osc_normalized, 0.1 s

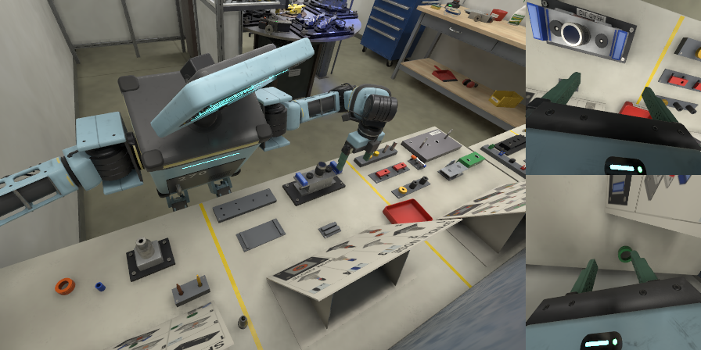R 478 -597 99, 0 -3 -100, 95 30 -1, 60. L 300 454 161, 0 -1 -100, -1 100 -1, 110. Base. Camera 686 -144 734, -58 36 -73, 45 89 8

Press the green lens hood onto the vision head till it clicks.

[0.060, -0.035, -0.085, -0.001, 0.000, 0.084, -0.09, 0.000, 0.000, 0.000, 0.000, 0.000, 0.000, -1.00, 0.000, 0.000, 0.000]
